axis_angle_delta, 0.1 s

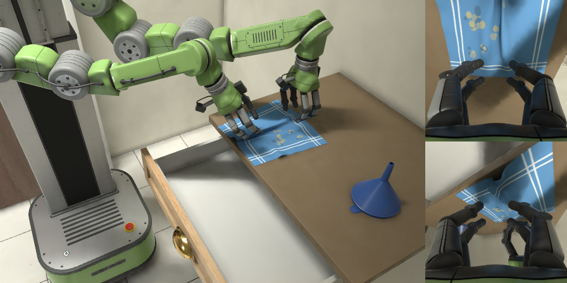R 449 461 888, 27 49 -83, -88 48 0, 42, tips 18 -29 146, 18 29 147, -18 29 147, -18 -28 147. L 447 626 876, 0 0 -100, -100 0 0, 43, tips 18 29 147, 18 -30 146, -18 -29 146, -18 29 147. Camera 1093 -3 1544, -65 35 -67, 47 88 0

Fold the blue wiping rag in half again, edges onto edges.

right position: 0.1 -0.1 -1.6; rotation: 0.78 -0.39 -0.48 1.0; gripper: 4.2; thumb: 0.0 0.0 0.0; index: 0.0 0.0 0.0; middle: 0.0 0.0 0.0; ring: 0.0 0.0 0.0
left position: 0.0 0.0 -2.1; rotation: -0.06 0.06 1.00 1.0; gripper: 4.2; thumb: 0.0 0.0 0.0; index: 0.0 0.0 0.0; middle: 0.0 0.0 0.0; ring: 0.0 0.0 0.0
